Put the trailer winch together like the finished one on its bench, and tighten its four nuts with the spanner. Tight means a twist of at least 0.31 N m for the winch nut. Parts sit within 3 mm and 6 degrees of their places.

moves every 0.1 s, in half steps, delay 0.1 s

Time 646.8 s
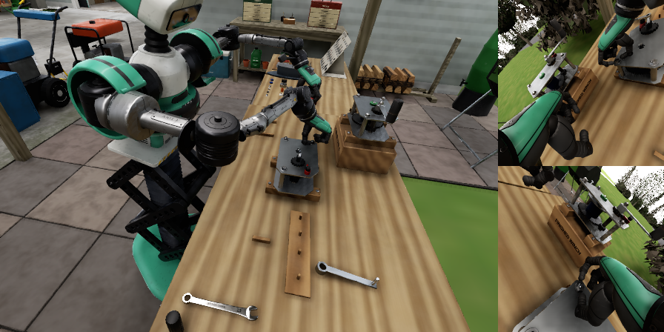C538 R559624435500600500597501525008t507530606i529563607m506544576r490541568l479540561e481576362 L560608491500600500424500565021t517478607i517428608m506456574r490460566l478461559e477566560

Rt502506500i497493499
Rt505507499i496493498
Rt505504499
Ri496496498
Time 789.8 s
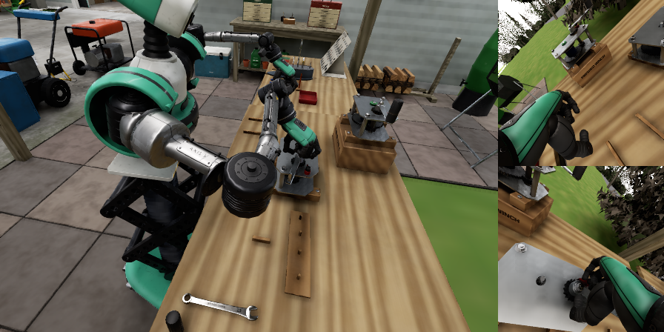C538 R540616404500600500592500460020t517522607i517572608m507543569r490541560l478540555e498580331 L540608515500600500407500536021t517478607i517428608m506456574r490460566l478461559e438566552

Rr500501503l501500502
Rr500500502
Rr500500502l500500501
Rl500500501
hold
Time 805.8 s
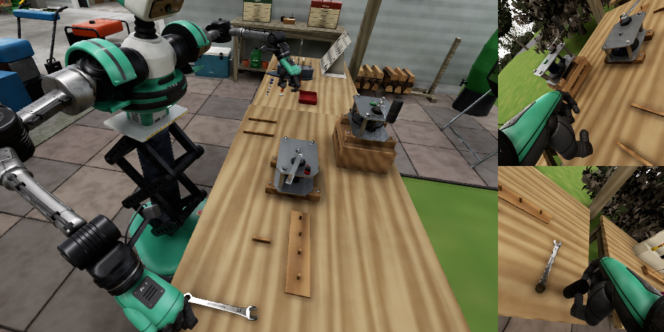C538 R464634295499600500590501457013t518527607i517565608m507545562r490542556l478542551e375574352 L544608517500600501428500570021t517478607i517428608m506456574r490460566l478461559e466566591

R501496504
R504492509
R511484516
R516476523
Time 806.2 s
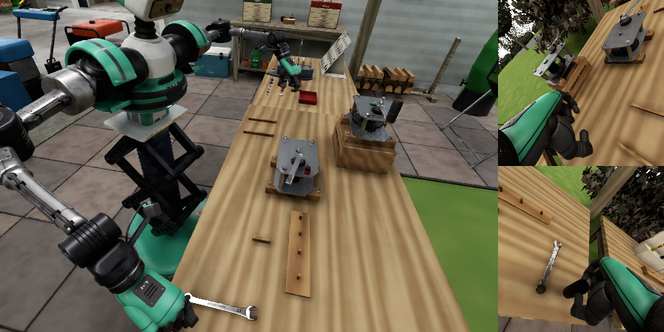C538 R465633296500600500590501456013t518527607i517565608m507545562r490542556l478542551e374574352 L544608517500600501428500570021t517478607i517428608m506456574r490460566l478461559e466566591

R523468531500498500500
R528462538
R531460544500496500500
R531456544
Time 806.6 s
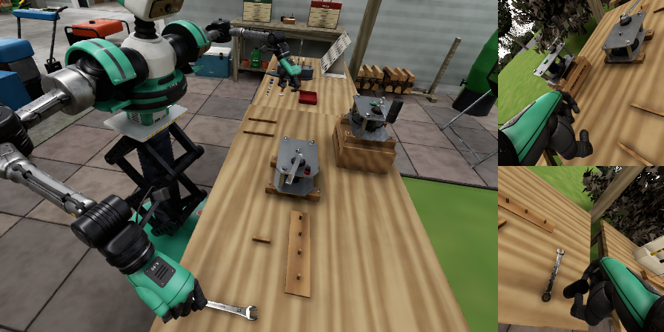C538 R469627301500600500590501457013t518527607i517565608m507545562r490542556l478542551e374573352 L544608517500600501428500570021t517478607i517428608m506456574r490460566l478461559e466566591

R531456544
R530458546500498500500
R532458547500496500500
R532458545
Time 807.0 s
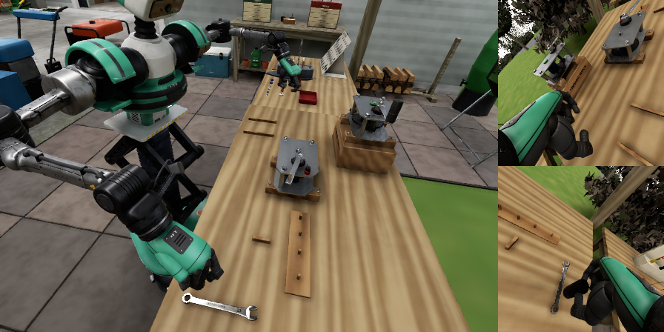C538 R476619310500600500591500459013t518527607i517565608m507545562r490542556l478542551e375573352 L544608517500600501428500570021t517478607i517428608m506456574r490460566l478461559e466566591

R534460545502496500500
R534462545
R536466547500496500500e525496496
R536468547
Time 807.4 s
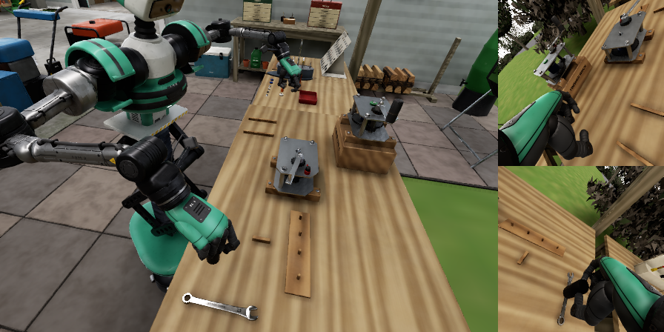C538 R482611320500600500592500461013t518527607i517565608m507545562r490542556l478542551e379573351 L545608517500600501428500570021t517478607i517428608m506456574r490460566l478461559e466566591

R540470548500496500500
R540476548
R542476550500496500500
R542476550500496500500
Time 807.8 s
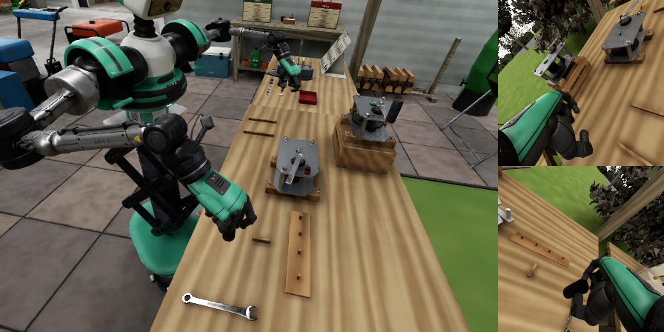C538 R490605330500600500593500463013t518527607i517565608m507545562r490542556l478542551e386573350 L544608517500600501428499570021t517478607i517428608m506456574r490460566l478461559e466565591

R542474550500496500500e541496497
R541474552500496500500
R544476551500496500500
R544474549500496498500
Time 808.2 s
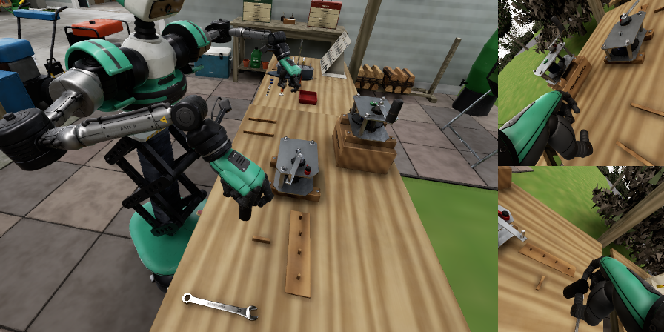C538 R500599341499600500594501466013t518527607i517565608m507545562r490542556l478542551e397573350 L544608517500600500428500570021t517478607i517428608m506456574r490460566l478461559e466566591

R542478548500496500500
R540476550500496500500
R541476552500496500500
R542476550500496500500
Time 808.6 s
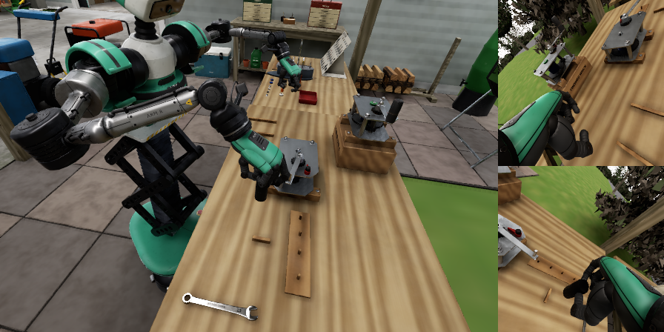C538 R509594352500600500595500469013t518527607i517565608m507545562r490542556l478542551e407572351 L544608517500600501428500570021t517478607i517428608m506456574r490460566l478461559e466566591

R542478550500496500500
R540478550500496498500
R539484552
R539488554500498500500e545488519
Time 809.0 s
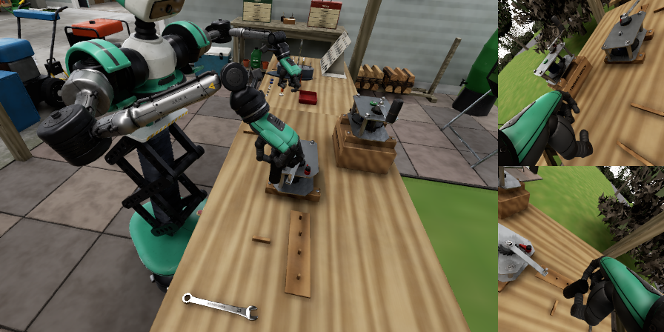C538 R516591361500600500596500471013t518527606i517565608m507545562r490542556l478542551e414571354 L545608517500600501428499570021t517478607i517428608m506456574r490460566l478461559e466566591

R539492554500498500500
R536496549
R529506544500498500500
R522504535
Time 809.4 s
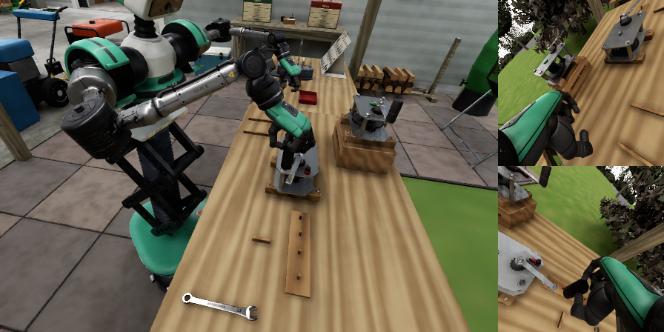C538 R525589373500600500596501472013t518527606i517565608m507545562r490542556l478542551e425570358 L544608517500600501428499570021t517478607i517428608m506456574r490460566l478461559e466565591

R514502523
R507500516
R502500509
hold
